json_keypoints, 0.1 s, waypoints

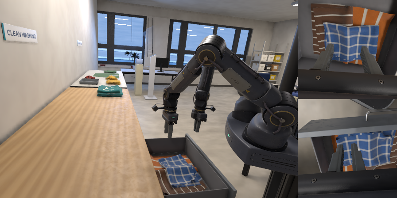R 333 -107 859, 1 9 -100, -50 86 7, 13. L 482 88 895, -4 7 -100, 49 -87 -8, 50. Base. Camera 366 911 1318, 27 -92 -28, -95 -30 7
{"right": {"points": [331.2, -117.2, 978.7, 340.9, -121.4, 858.0, 324.2, -92.6, 860.3]}, "left": {"points": [486.0, 79.6, 1014.5, 498.8, 57.8, 892.1, 464.8, 118.5, 897.7]}, "base": [0.0, 0.0, 0.000]}

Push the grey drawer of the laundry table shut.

{"right": {"points": [306.4, -111.1, 961.9, 317.8, -115.5, 841.6, 300.9, -91.5, 842.7]}, "left": {"points": [461.9, 128.2, 1023.0, 472.7, 109.5, 899.9, 439.0, 170.2, 907.5]}, "base": [-0.5, 0.3, 0.000]}
